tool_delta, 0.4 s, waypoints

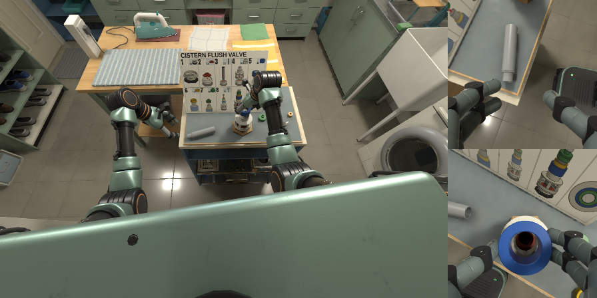R 95 630 503, -20 94 28, 82 0 57, 46, tips 0 -30 145, 12 33 146, -12 33 146. L -208 623 396, 44 88 15, 32 0 -95, 46, tips 0 32 146, 12 -32 147, -12 -31 147. Base. Camera 1659, 0 90 43, 100 0 0

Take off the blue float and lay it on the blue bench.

R453631507503500495486t500533487i500472492m500472492 L500500500500500500499t500499499i500500500m500500500 B500500500
